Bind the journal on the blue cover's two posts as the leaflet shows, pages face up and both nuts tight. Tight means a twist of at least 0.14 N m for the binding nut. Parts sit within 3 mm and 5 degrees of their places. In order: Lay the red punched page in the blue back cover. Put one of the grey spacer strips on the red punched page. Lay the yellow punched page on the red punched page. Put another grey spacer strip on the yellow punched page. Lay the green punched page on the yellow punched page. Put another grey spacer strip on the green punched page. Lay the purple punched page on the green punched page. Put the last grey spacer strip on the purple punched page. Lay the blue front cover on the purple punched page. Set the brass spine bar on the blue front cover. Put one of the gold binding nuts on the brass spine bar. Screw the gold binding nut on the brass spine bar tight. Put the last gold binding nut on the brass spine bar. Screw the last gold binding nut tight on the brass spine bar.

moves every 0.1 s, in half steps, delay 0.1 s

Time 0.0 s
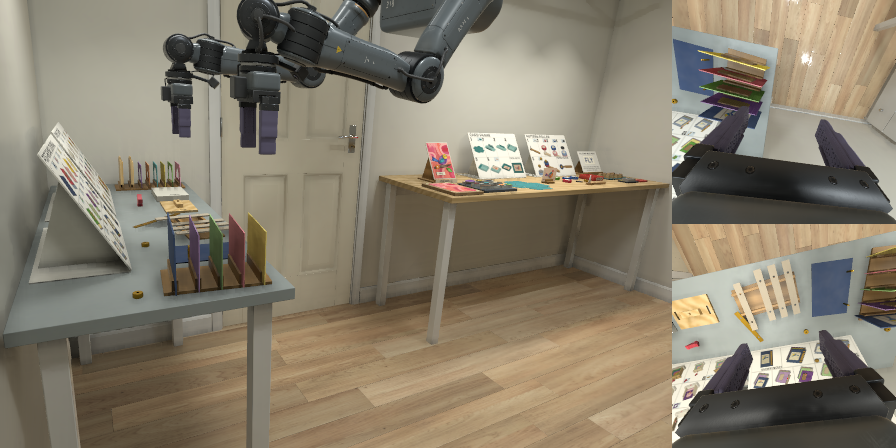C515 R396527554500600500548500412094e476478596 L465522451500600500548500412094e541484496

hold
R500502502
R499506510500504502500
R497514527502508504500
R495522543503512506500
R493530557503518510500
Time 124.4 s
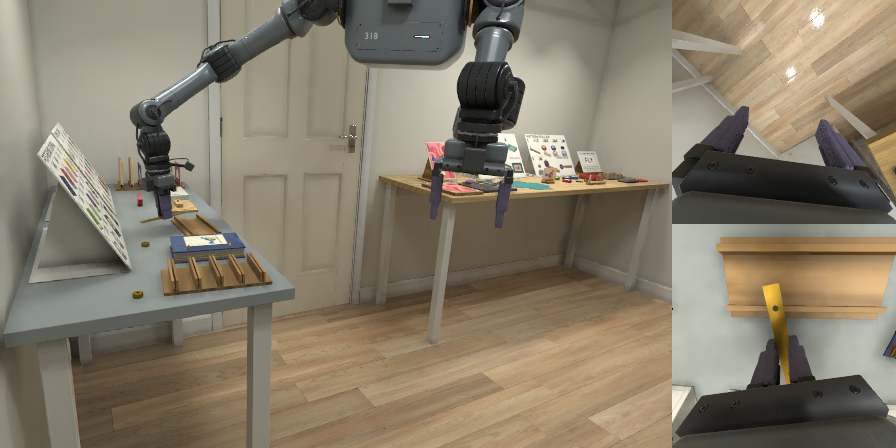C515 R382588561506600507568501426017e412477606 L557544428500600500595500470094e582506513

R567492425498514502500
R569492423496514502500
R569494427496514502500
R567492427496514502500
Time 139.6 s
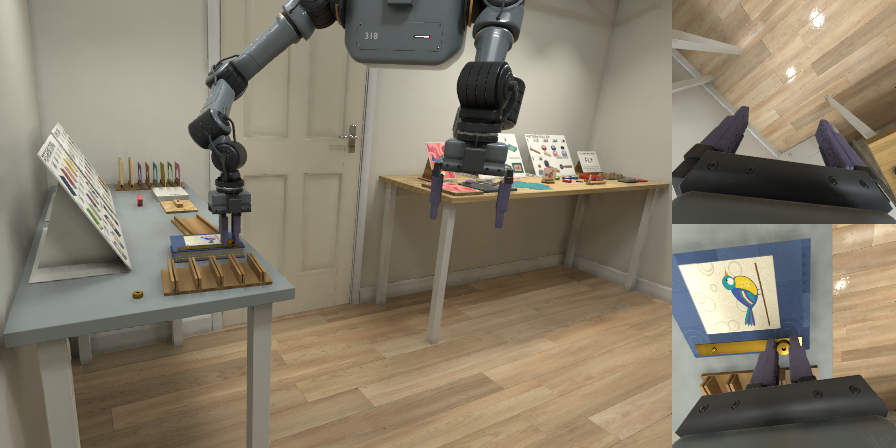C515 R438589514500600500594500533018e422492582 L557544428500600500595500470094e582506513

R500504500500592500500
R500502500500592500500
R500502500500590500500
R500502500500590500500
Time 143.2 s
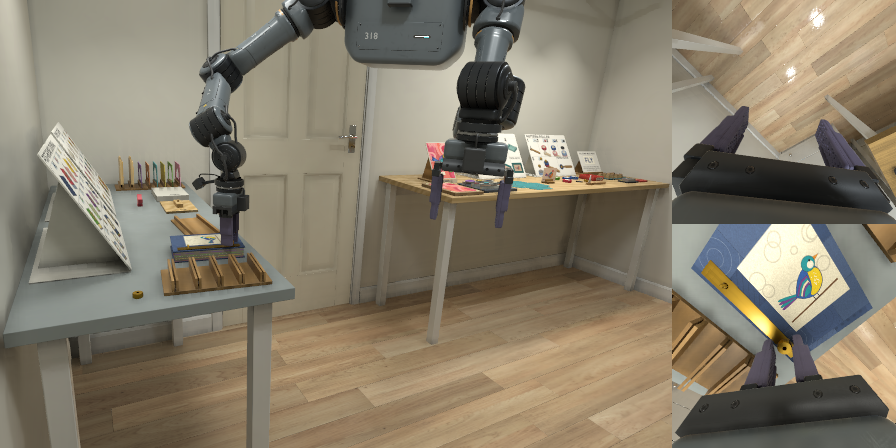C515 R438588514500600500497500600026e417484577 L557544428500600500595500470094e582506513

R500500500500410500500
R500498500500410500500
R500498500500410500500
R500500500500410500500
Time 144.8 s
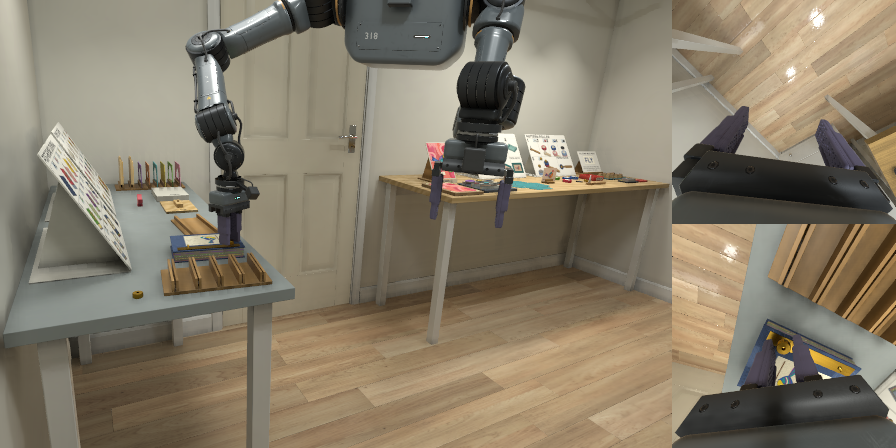C515 R438588514500600500465500406026e411472566 L557544428500600500595500470094e582506513

R500500500
hold
hold
hold
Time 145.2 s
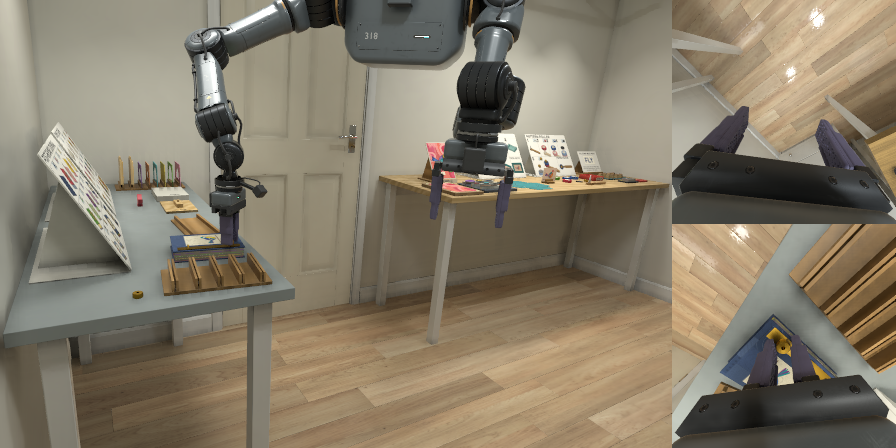C515 R438588515500600500480500402018e411471566 L557544428500600500595500470094e582506513

hold
hold
R500502500
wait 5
R500504500500544500500
R502504500500588500500
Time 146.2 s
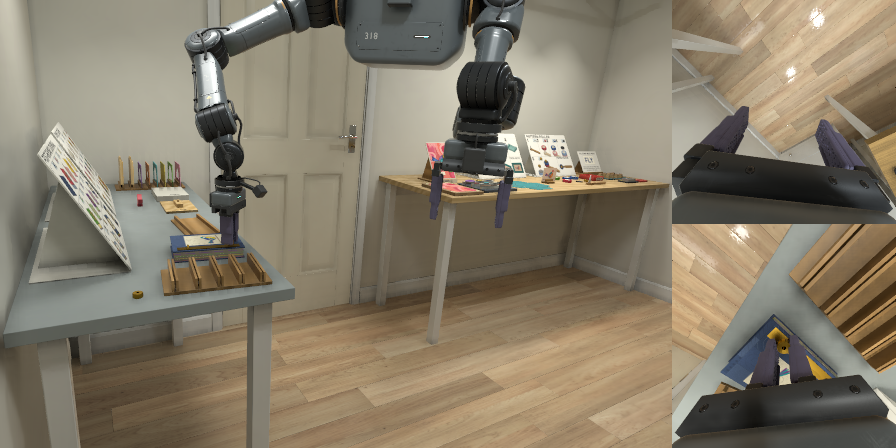C515 R438588514500600501467500406018e411472566 L557544428500600500595500470094e582506513

R500504500500602500500
R500504500500604500500
R500504500500606500500
R500504500500606500500
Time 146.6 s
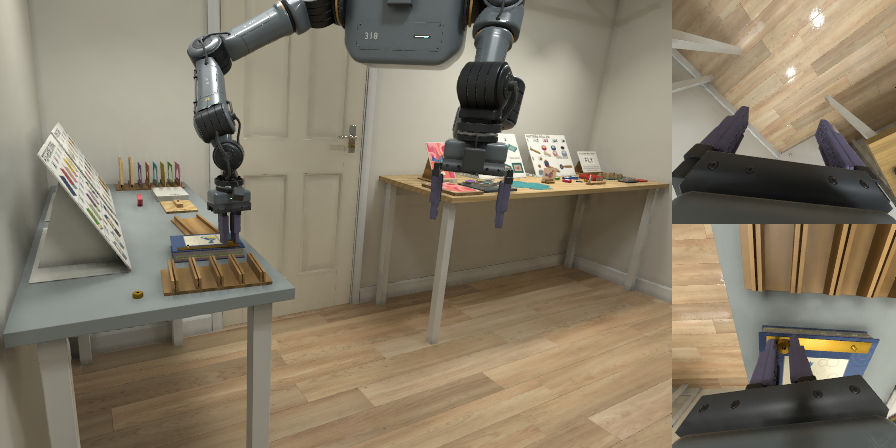C515 R438588514500600501410501457018e412476570 L557544428500600500595500470094e582506513

R500504500500606502500
R500504500500606502500
R500504500500606500500
R500504500500606500500
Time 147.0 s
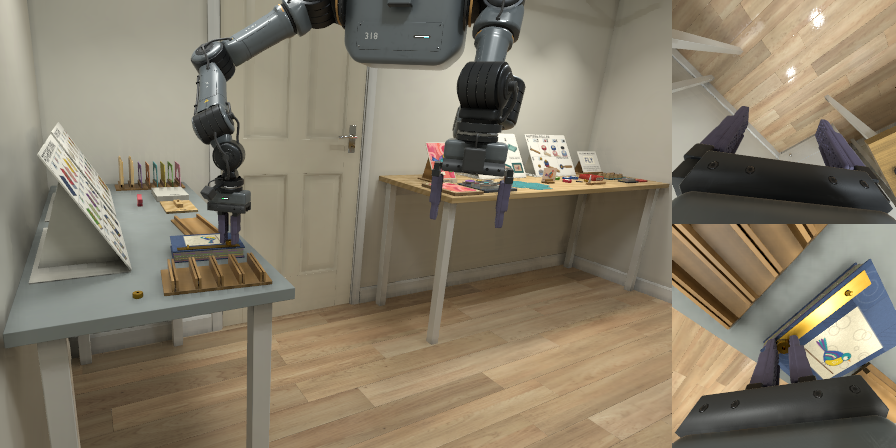C515 R438588514500600501406500534018e414480573 L557544428500600500595500470094e582506513

R502504500500604500500
R502504500500604500500
R502504500500606500500
R500504502500606500500
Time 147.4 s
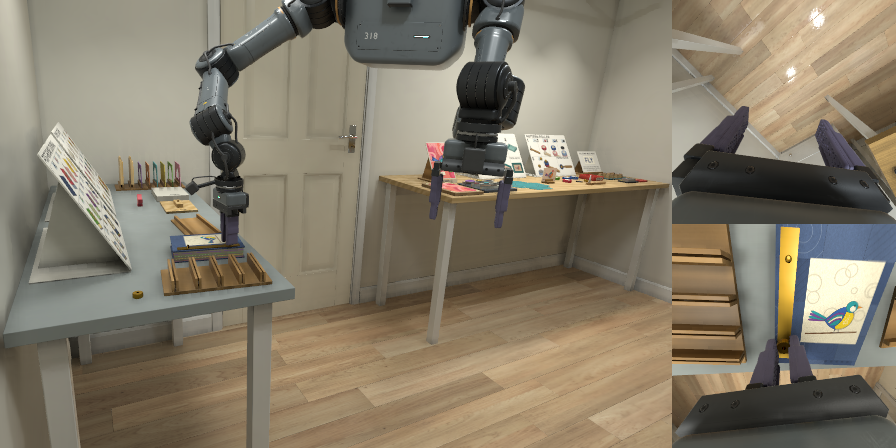C515 R438588514501600500458500591018e416483576 L557544428500600500595500470094e582506513

R500504500500606500500
R500504500500606502500
R500504500500606502500
R500504500500606500500
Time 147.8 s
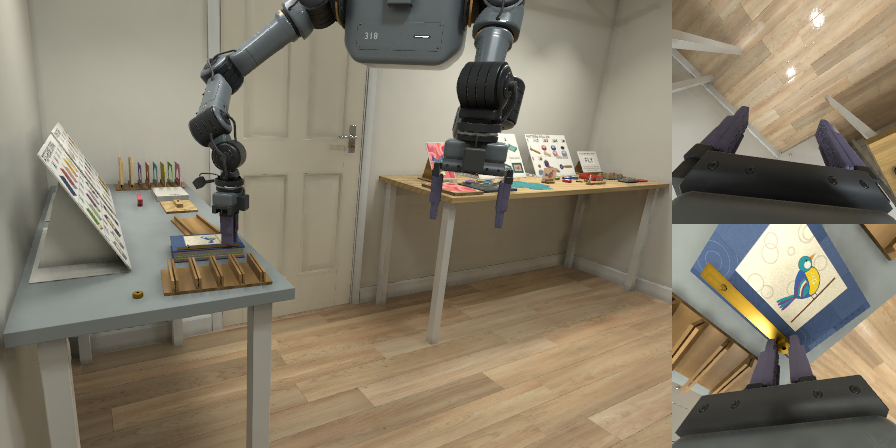C515 R438588514500600500536500593018e419488579 L557544428500600500595500470094e582506513

R500504500500604500500
R500504500500606500500
R500504500500606500500
R500504500500606500500
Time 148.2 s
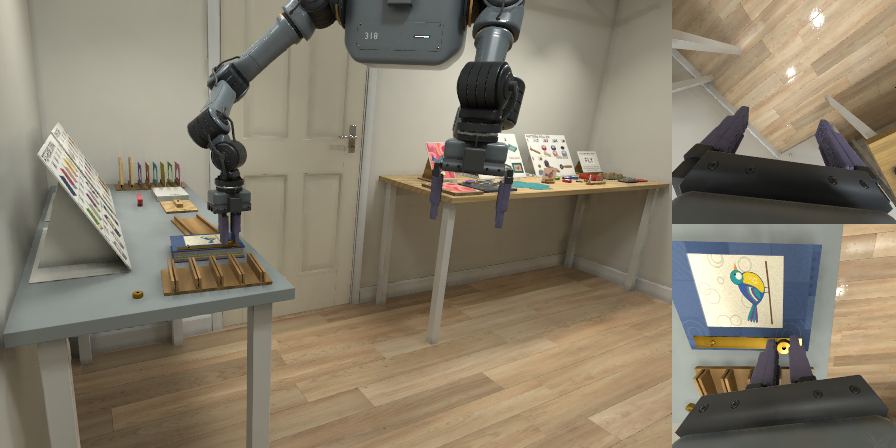C515 R438588514500600500592500540018e423492582 L557544428500600500595500470094e582506513

R500504500500606500500
R500504500498606500500
R500504502498604500500
R500504502500604500500
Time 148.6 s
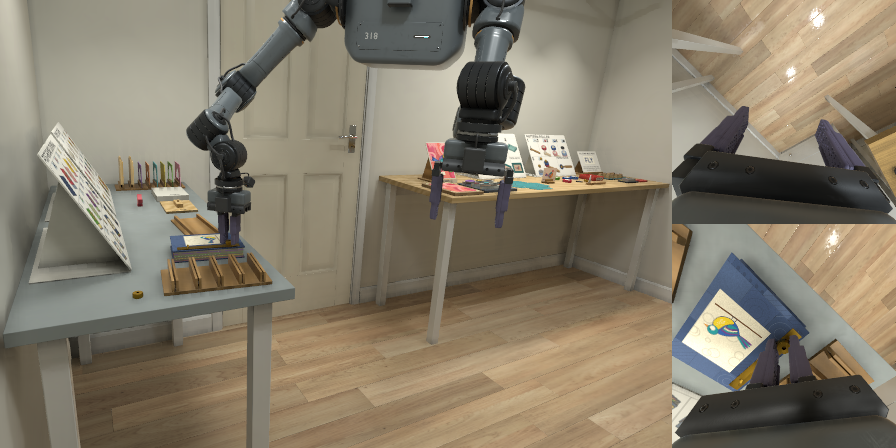C515 R438588514500600499593500462018e428497585 L557544428500600500595500470094e582506513

R500504502500606500500e525520509
R500502500500606500500
R500502500500606500500
R500502500500598500514
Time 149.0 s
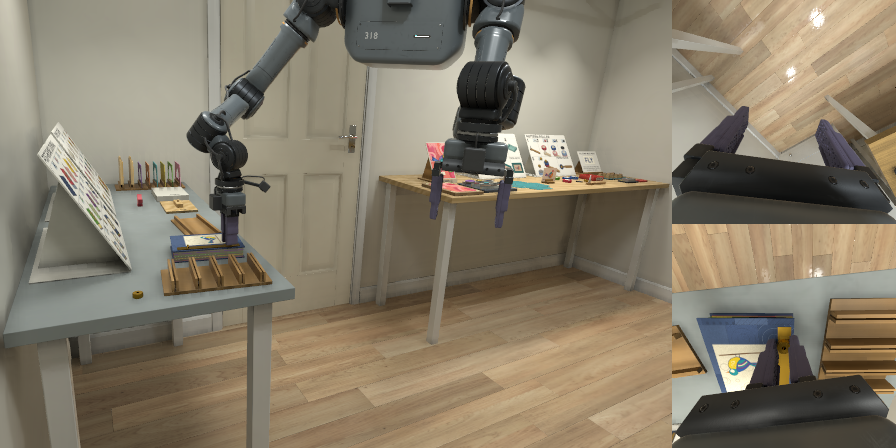C515 R438588515499600500538500407018e434502587 L557544428500600500595500470094e582505513

R500502500500562500508
hold
R500502500500504500500
hold
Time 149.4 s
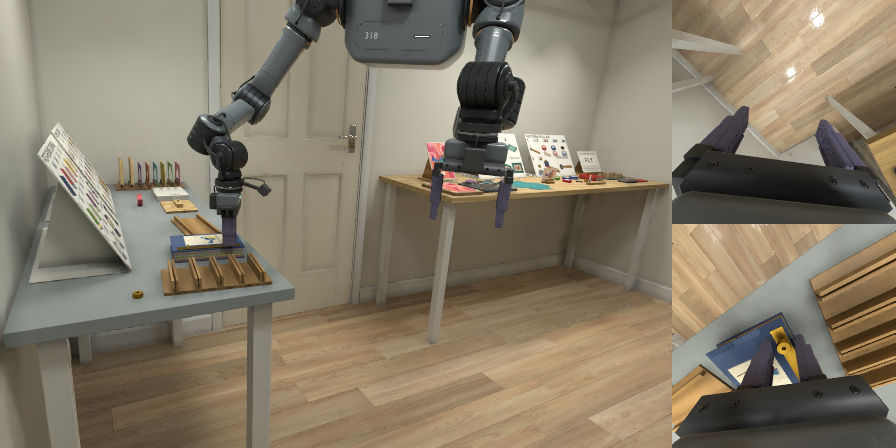C515 R438588514499600500511500401026e437504588 L557544428500600500595500470094e582505513

hold
R500500500500492500500
R500500500500456500500
R500498500500418500500
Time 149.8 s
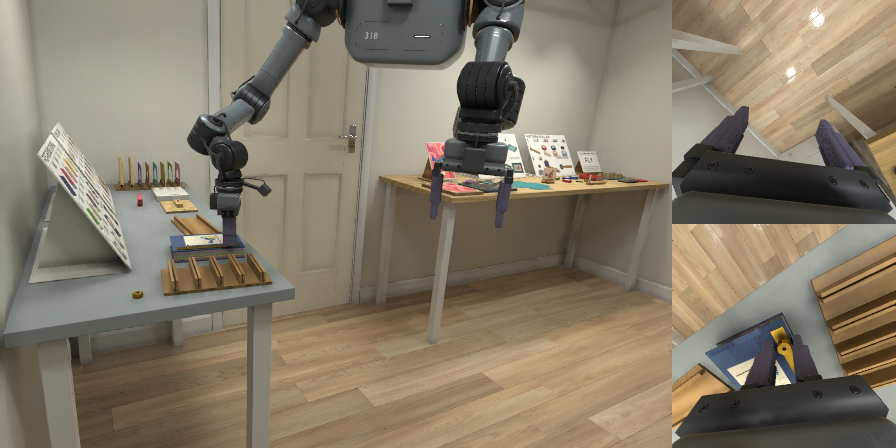C515 R438589515499600500526500403026e435503587 L557544428500600500595500470094e582505513

R498498500500400500500
R498500500500396498500
R500500500500396498500
R500500500500396500500
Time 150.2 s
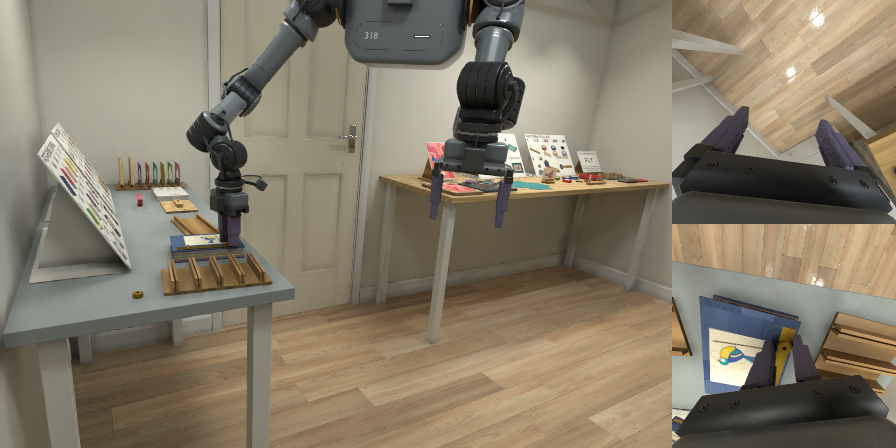C515 R438588515500600500586500449026e428498585 L557544428500600500595500470094e582505513

R500500500500396500500
R500500500500396500500
R500500500500396500500
R502500500500396500500
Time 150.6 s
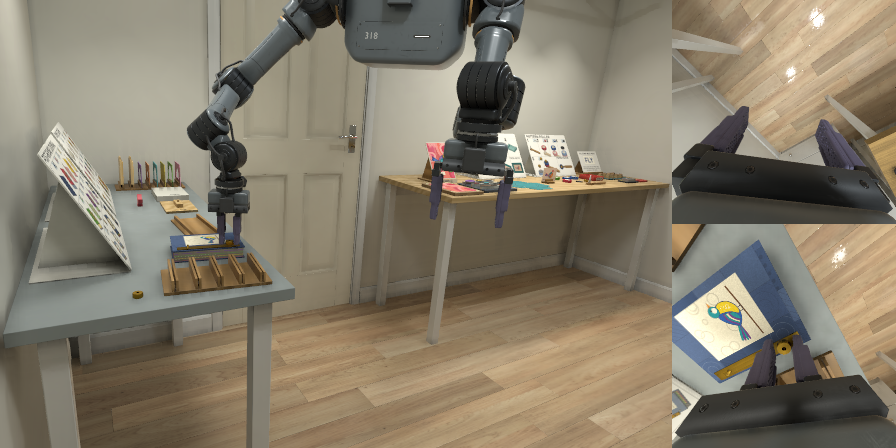C515 R437588515500600500596500526026e423493583 L557544428500600500595500470094e582505513

R502500500500396500500
R500500500500396500500
R500500500500396500500
R500500498500398500500
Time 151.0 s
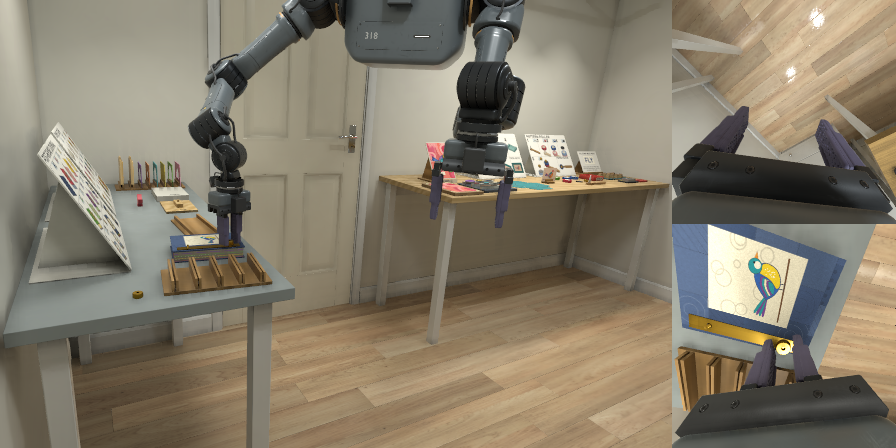C515 R438588514500600500549500587026e419488580 L557544428500600500595500470094e582505513

R500500498500398500500
R500500500500396500500
R500500502500396500500
R498500502500396500500
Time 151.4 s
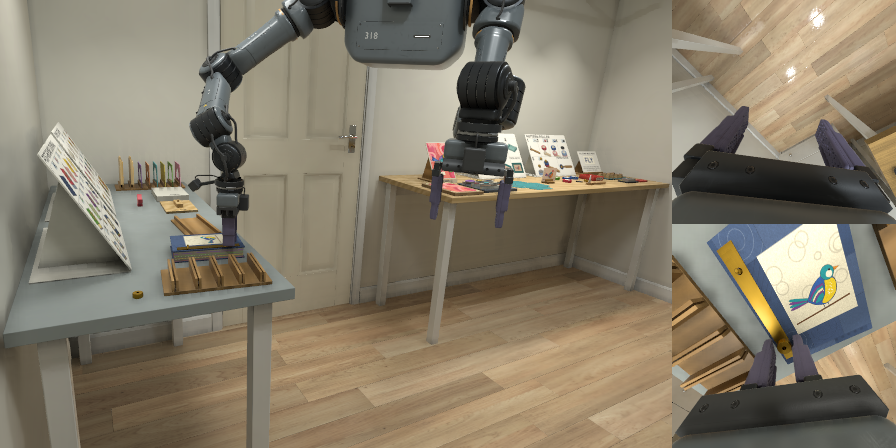C515 R438589514500600500472500596026e417484577 L557544428500600500595500470094e582505513

R498500500500396500500
R498500500500396500500
R500500500500396500500
R500500500500396500500
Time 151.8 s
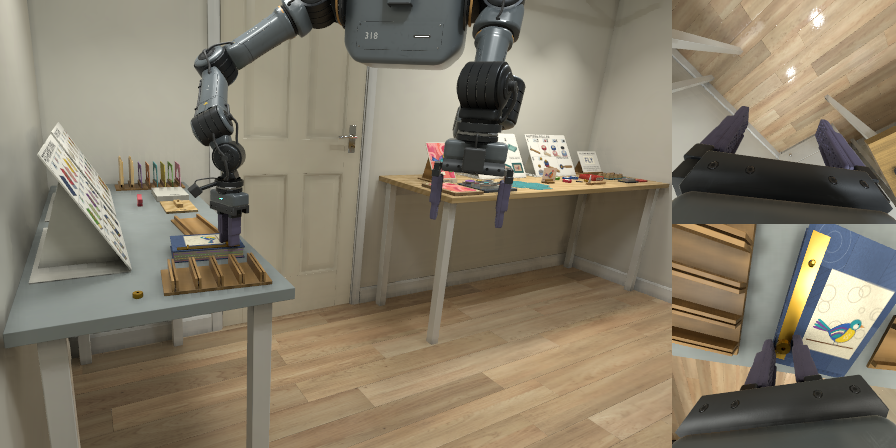C515 R438589514500600500412500547026e414480574 L557544428500600500595500470094e582505513

R502500500500396500500
R502500500500396500500
R502500500502396500500
R500498498500398500500
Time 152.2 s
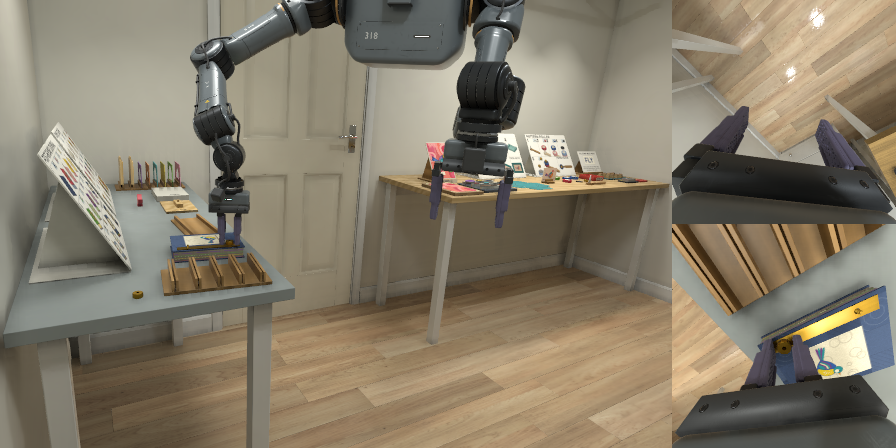C515 R438589515500600501405500470026e413477570 L557544429500600500595500470094e582505513

R500498498500398498500
R500500502500396500500
R500502500500396500500
R500500500500404500500
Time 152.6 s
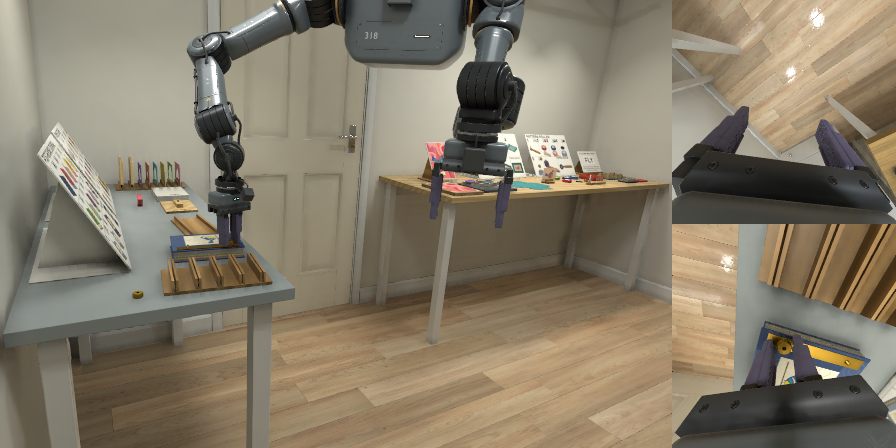C515 R438589515500600500455500411026e412473567 L557544428500600500595500470094e582505513

R500500500500440500500
R500500500
hold
R500500500500500500474
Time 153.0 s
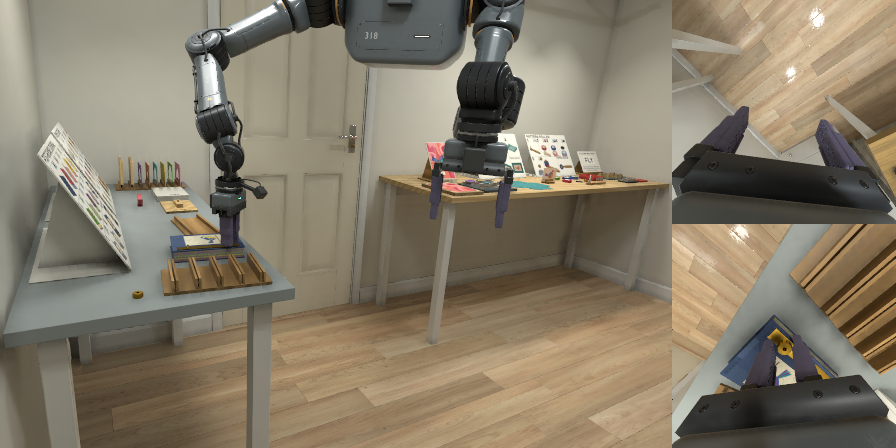C515 R438589515499600500480500402026e412472566 L557544428500600500595500470094e582505513

R500500500
hold
hold
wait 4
R500500500500544500500
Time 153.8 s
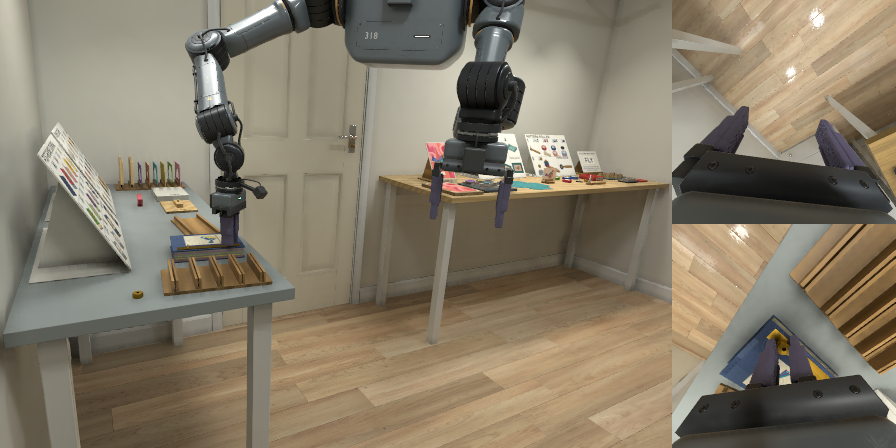C515 R438589515499600500480500402018e412472566 L557544428500600500595500470094e582505513

R500500500500588500500
R502500500500604500500
R502500500500604500500
R500500500500604500500
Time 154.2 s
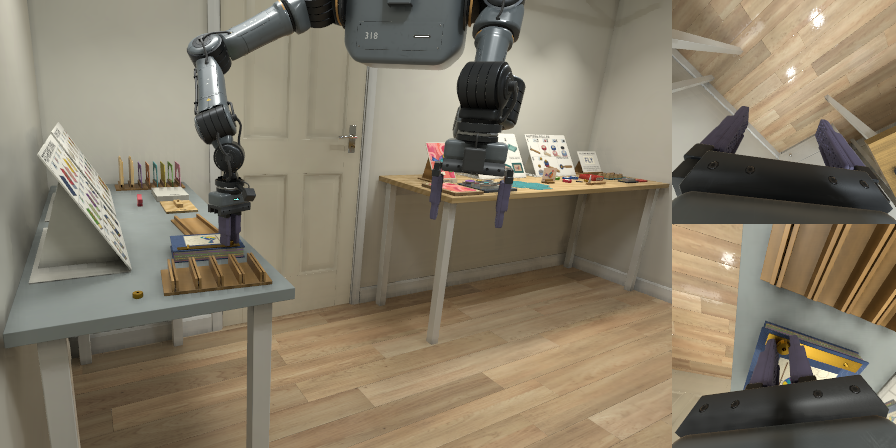C515 R438589514500600501426500433018e413476569 L557544428500600500595500470094e582505513

R500500500500604500500
R500500500500604500500
R500500500500604500500
R500500500500604500500e503510512
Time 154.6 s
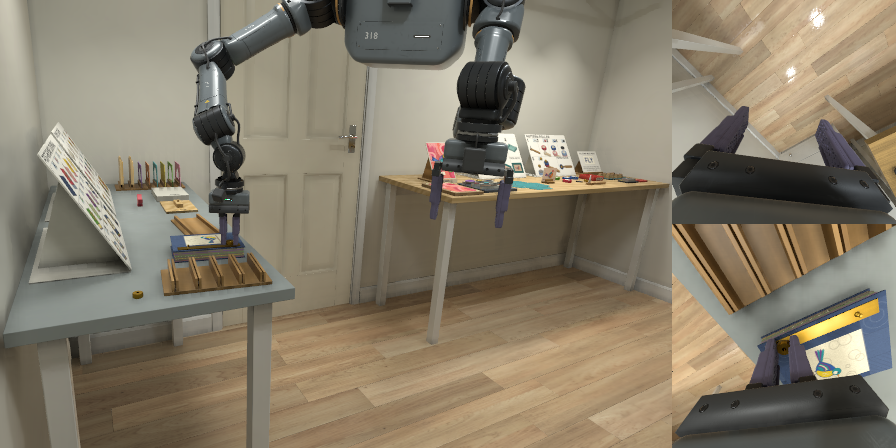C515 R438589514500600501400500506018e414479572 L557544428500600500595500470094e582505513

R500500500500602500500
R500500500500604500500
R500500500500604500500
R500500500500604500500
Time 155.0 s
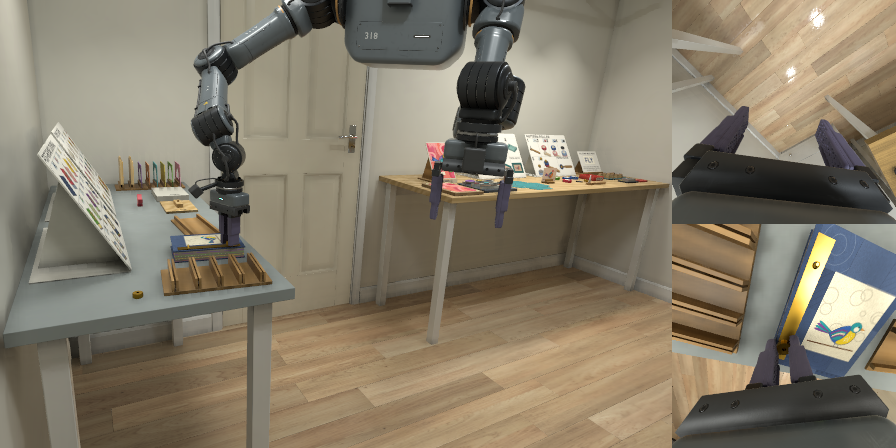C515 R438589514501600501434500575018e416482575 L557544428500600500595500470094e582505513

R500500500500604500500
R500500500500604502500
R500500500500604502500
R500500500500604500500
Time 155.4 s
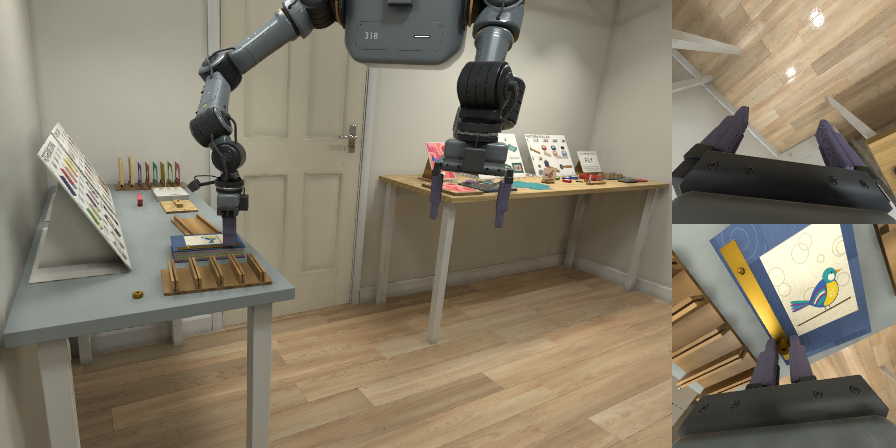C515 R438589514500600500508500600018e418487578 L557544428500600500595500470094e582505513

R500500500500604500500
R500500500500602500500
R500500500500602500500
R500500500500604500500
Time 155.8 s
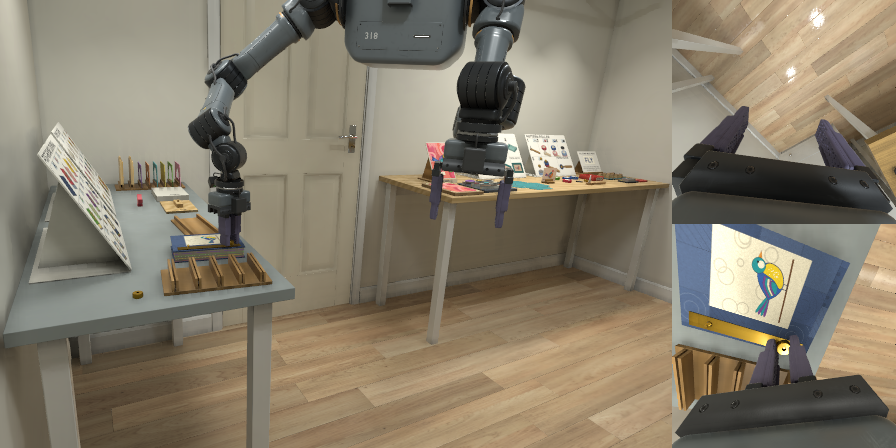C515 R438589514500600500576500565018e422491581 L557544428500600500595500470094e582505513

R500500500500604500500
R500500500500604500500
R500500500500604500500
R500500500500604500500
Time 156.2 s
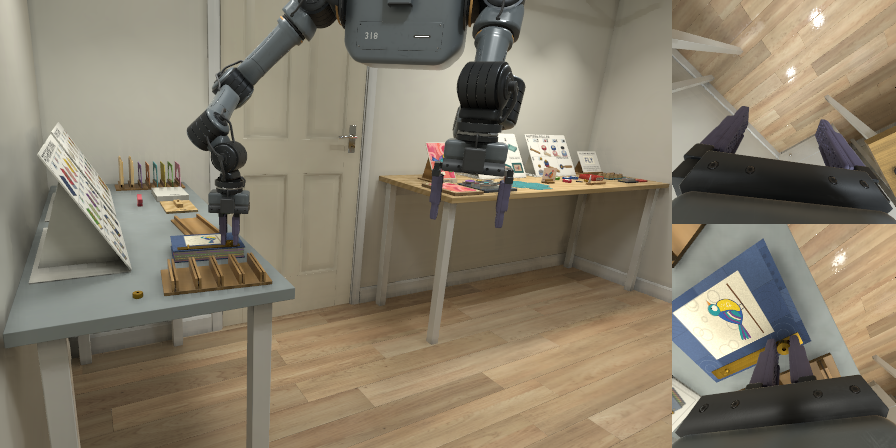C515 R438589515500600500600500491018e426496584 L557544428500600500595500470094e582505513

R500500498500604500500
R498500498500604502500
R498500498500604502500
R500500500498604500500
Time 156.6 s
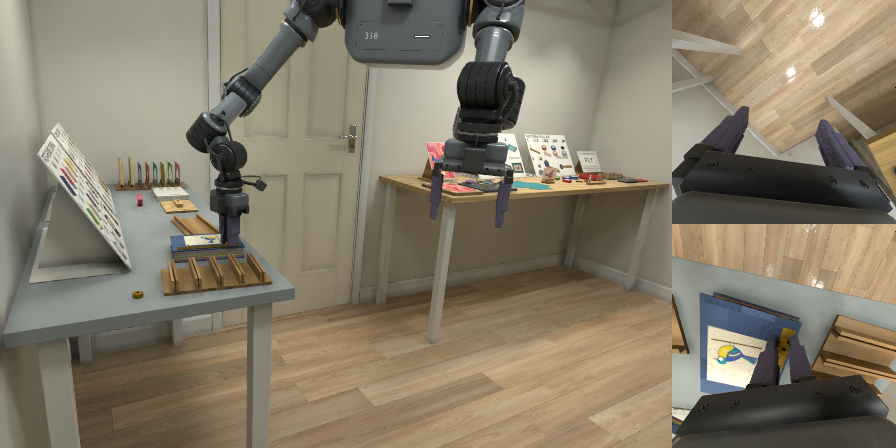C515 R438589514500600501563501422018e433501586 L557544428500600500595500470094e582505513

R500500500498596500515
R500500500500560500508
hold
hold
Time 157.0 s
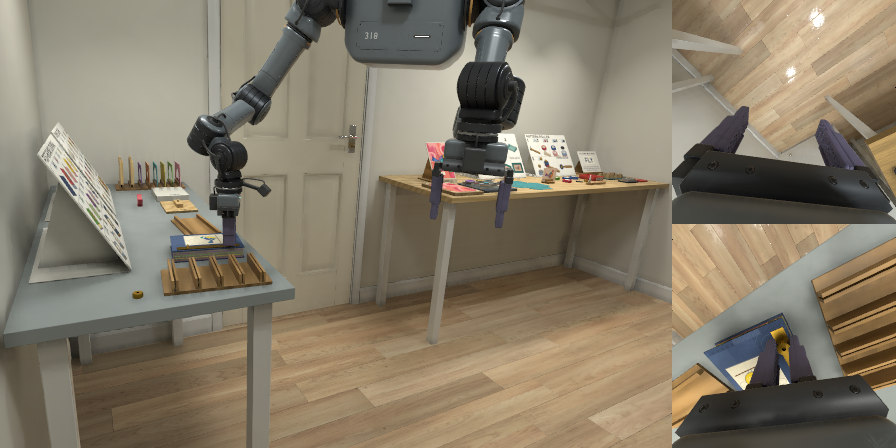C515 R438589514500600500511500401021e438505588 L557544428500600500595500470094e582505513

R500500500500492500500
R500500500500456500500
R500498500500416500500
R498498500500398500500
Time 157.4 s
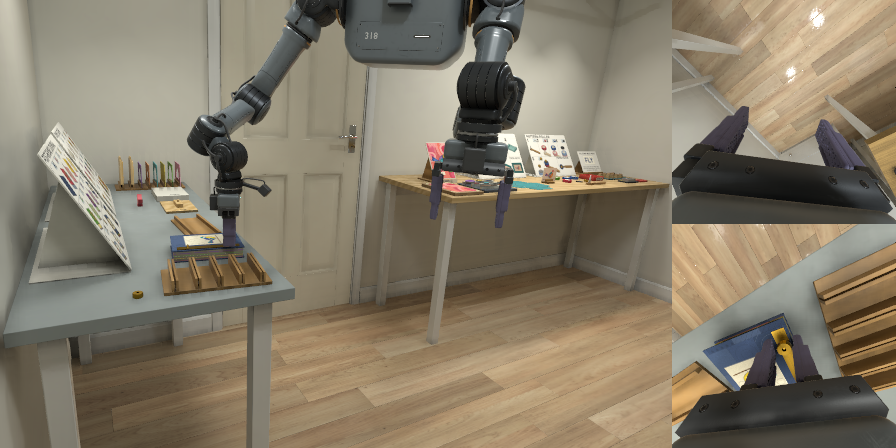C515 R438589515500600500534500406026e434502587 L557544428500600500595500470094e582505513

R498498498500396500500
R500500500500396500500
R502500500500396500500
R502500500500398500500
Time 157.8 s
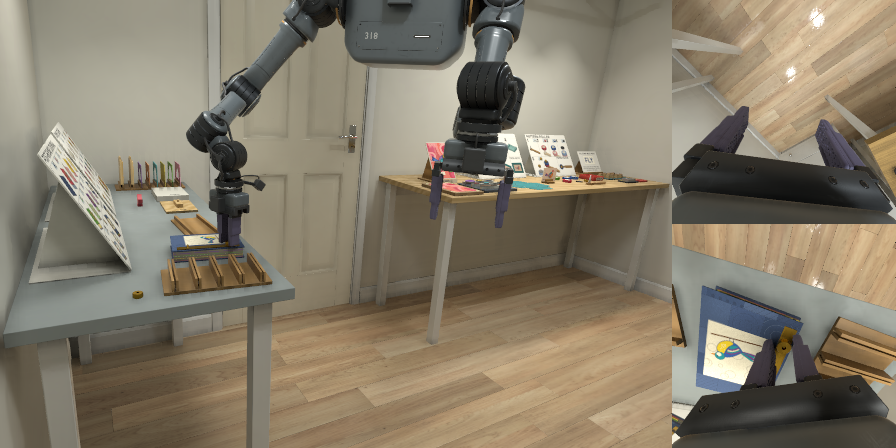C515 R437589514499600500591501458026e427497585 L557544428500600500595500470094e582505513

R500500500500396498500
R498500500500396498500
R500500500500396500500
R502500500500396500500
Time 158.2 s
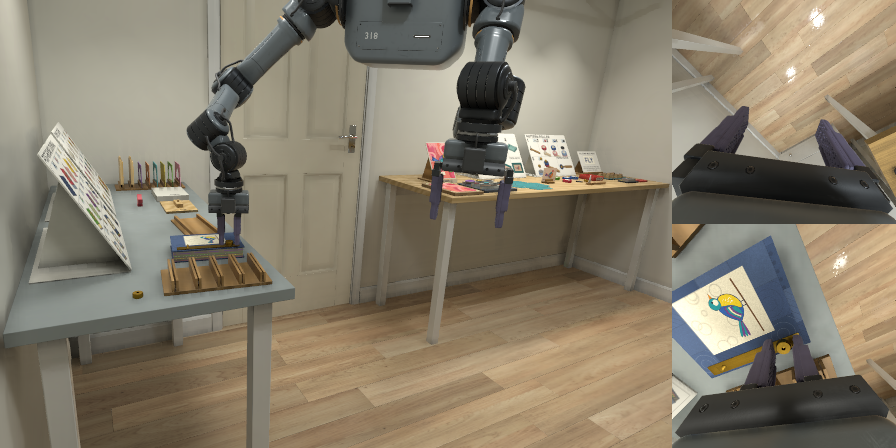C515 R437589514500600500593500536026e422492582 L557544428500600500595500470094e582505513

R500500500500398500500
R498500500500398500500
R500500498500396500500
R500498498500396500500
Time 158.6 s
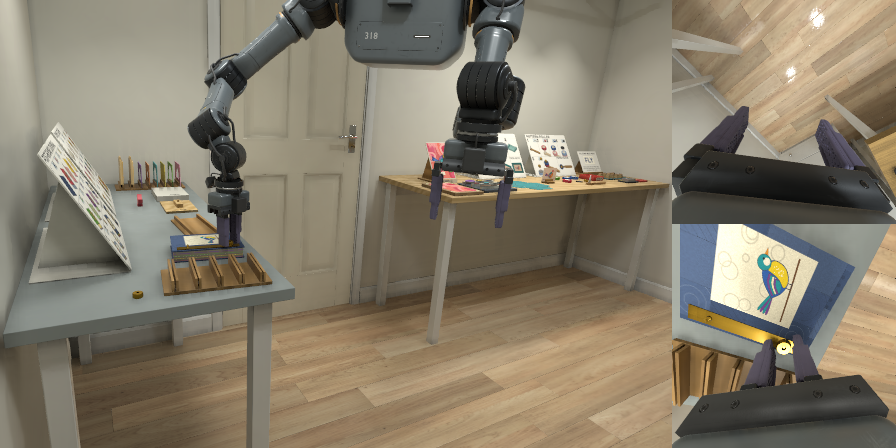C515 R437589514500600500540500592026e419488579 L557544428500600500595500470094e582505513

R502498500500396500500
R502500500500396500500
R500500502500396500500
R500498502500396500500
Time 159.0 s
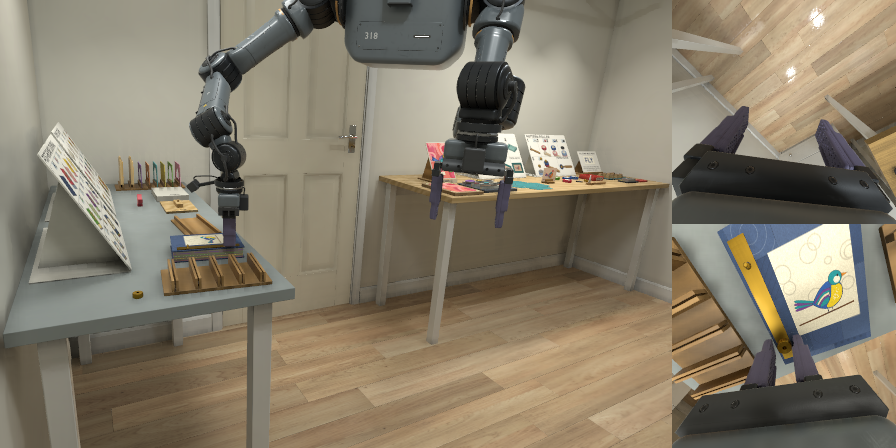C515 R438589514500600500463500593026e416484576 L557544428500600500595500470094e582505513

R500498500500396500500
R500500500500396500500
R498500500500396500500
R500500500500396500500
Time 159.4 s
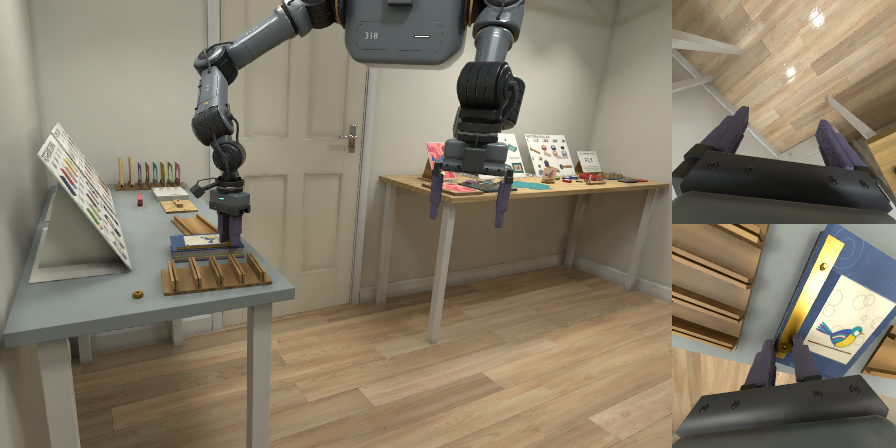C515 R438589514500600500408500538026e414480573 L557544428500600500595500470094e582505513

R500500498500396500500
R500500500500396498500
R500498500500396498500
R500498500500398500500e493478479
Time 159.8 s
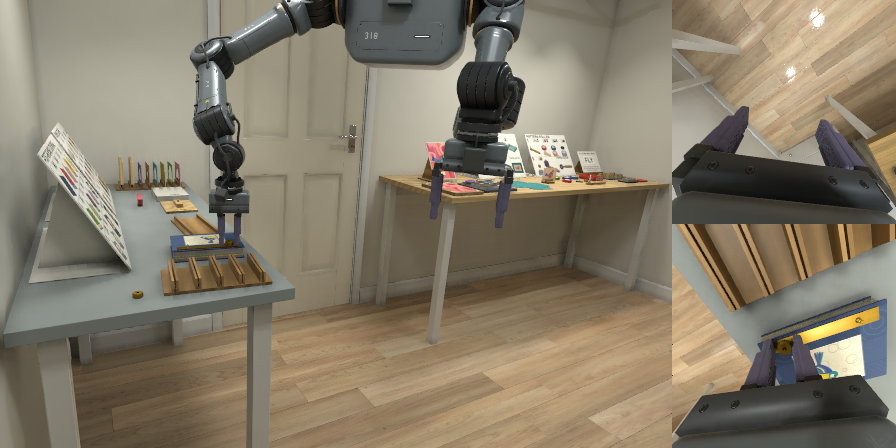C515 R438589514500600500408500460026e413476570 L557544428500600500595500470094e582505513

R500500500500396500500
R500500498500396500500
R500500500500404500500
R502500500500440500500
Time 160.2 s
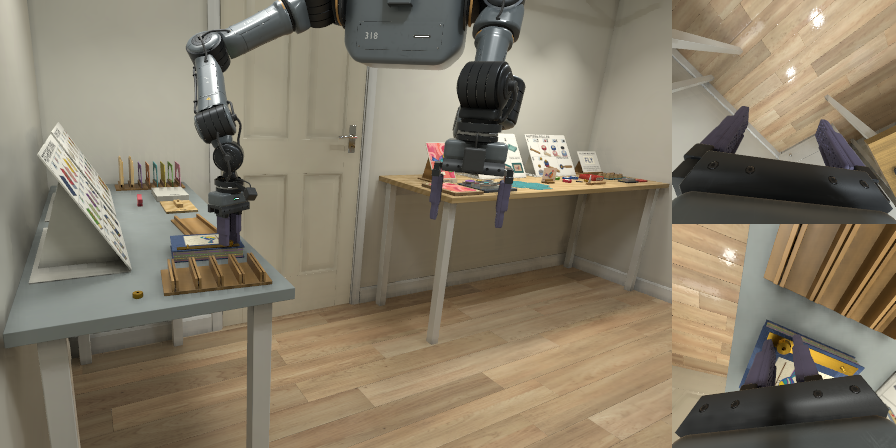C515 R438588514500600500463500407026e411472566 L557544428500600500595500470094e582505513

hold
hold
R500500500500500500474
hold
hold
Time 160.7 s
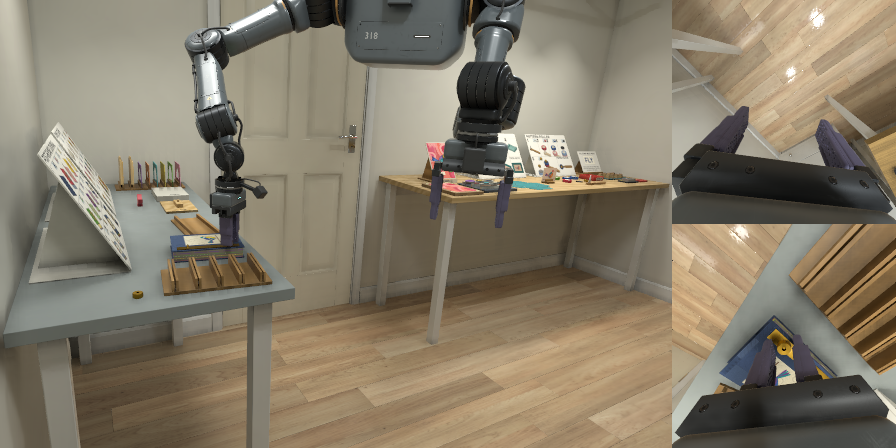C515 R438588514500600500480500402026e411471565 L557544428500600500595500470094e582505513

hold
hold
hold
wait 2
R500500500500544500500
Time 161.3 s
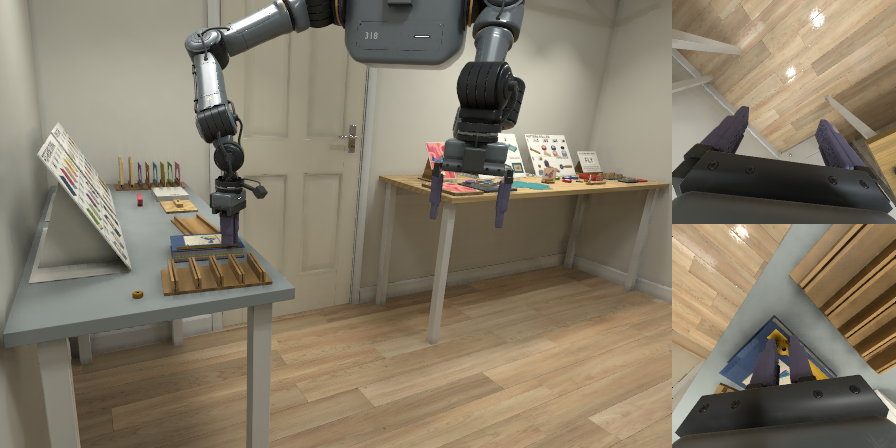C515 R438588514500600500480500402018e411471565 L557544428500600500595500470094e582505513

R500500500500590500500
R500500500500604500500
R500498502500602500500
R500498502500604500500
